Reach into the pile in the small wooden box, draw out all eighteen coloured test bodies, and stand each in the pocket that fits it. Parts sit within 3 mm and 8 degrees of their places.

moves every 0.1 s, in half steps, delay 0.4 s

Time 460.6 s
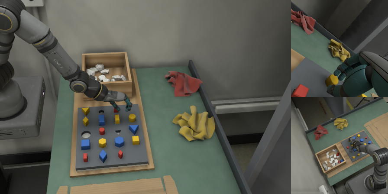C542 R486701456523597510597477498021t513523605i518556605m503556605e405597444

R486464582464470494500
R480456576464470494500
R474446572466468496500
R465440567466468496500
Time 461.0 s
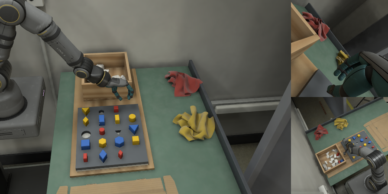C542 R487698470525597493596476517021t513523605i518556605m503556605e404597453

R454440564468466495500
R444448562468466495500
R436472558469466497500
R432502553469466497500
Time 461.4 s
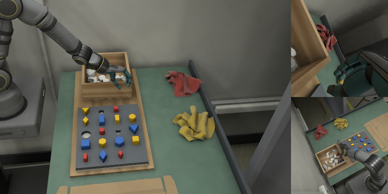C542 R485692482530593479591478536021t513523605i518556605m503556605e399596458

R435542544473470497500
R441574535478474498500
R450598527484480497500
R459604522487484499500
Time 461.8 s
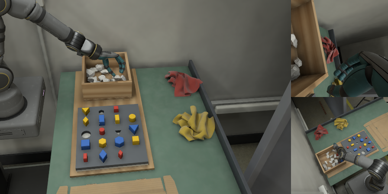C542 R477683491538588470582484555021t513523605i518556605m503556605e390593457

R471580515491488499500
R484548508
R493520503500496500500
hold
